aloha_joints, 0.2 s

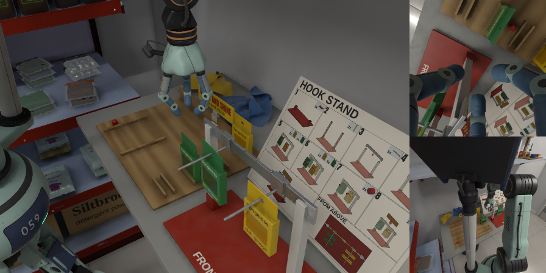R joints -26 13 102 -4 58 -18, 410 194 260, 0 -1 -100, 70 72 -1, 34, tips 0 -25 147, 22 13 147, -21 13 147. Torso joints 280. Base. Camera 641 -471 672, -23 78 -58, 97 25 -4
[-0.451, 0.230, 1.785, -0.078, 1.012, -0.309, 0.24, 0.000, -0.025, 0.147, 0.022, 0.013, 0.147, -0.021, 0.013, 0.147, 0.280, 0.000, 0.000, 0.000]

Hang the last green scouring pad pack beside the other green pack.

[-0.497, 0.308, 1.801, -0.081, 0.920, -0.257, 0.24, 0.000, -0.025, 0.147, 0.022, 0.013, 0.147, -0.021, 0.013, 0.147, 0.280, 0.000, 0.000, 0.000]
